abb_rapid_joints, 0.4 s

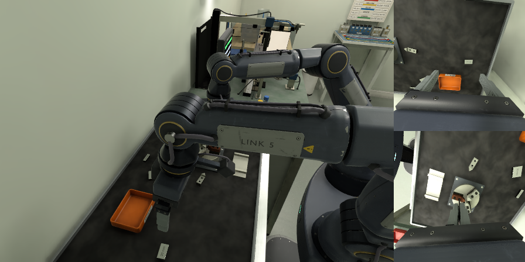R joints -39 55 0 50 -16 88 93, 510 103 1083, 0 0 -100, 78 63 0, 4. L joints 14 11 -2 81 -19 77 2, 446 413 1118, 10 3 -99, -28 96 0, 100. Torso joints 522. Base. Camera 260 633 1530, 41 -68 -60, -85 -53 3
T_ROB_R: MoveAbsJ [-39.3,54.7,-0.1,50.1,-15.6,88.3,92.6], vmax, fine, tool0;
T_ROB_R: g_MoveTo 3.6;
T_ROB_L: MoveAbsJ [14.2,10.5,-1.6,81.4,-19.1,76.6,1.9], vmax, fine, tool0;
T_ROB_L: g_MoveTo 99.8;
Set_torso [521.8];
Set_base [0.0,0.0,0.0];

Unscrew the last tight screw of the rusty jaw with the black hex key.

T_ROB_R: MoveAbsJ [-35.5,54.8,8.9,50.3,-22.3,89.1,44.4], vmax, fine, tool0;
T_ROB_R: g_MoveTo 0.1;
